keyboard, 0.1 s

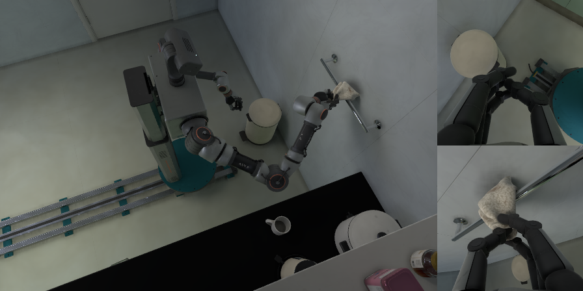R 547 1204 762, 76 47 45, 17 52 -84, 0, tips 0 -4 143, 23 -11 141, 0 12 149, -23 -8 141. L 140 1755 1034, 45 87 -21, -61 13 -79, 0, tips 0 -2 141, 23 1 145, 0 -11 150, -23 1 145. Base. Camera 2329, 1 92 40, 100 -1 0

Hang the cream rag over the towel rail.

R> f8
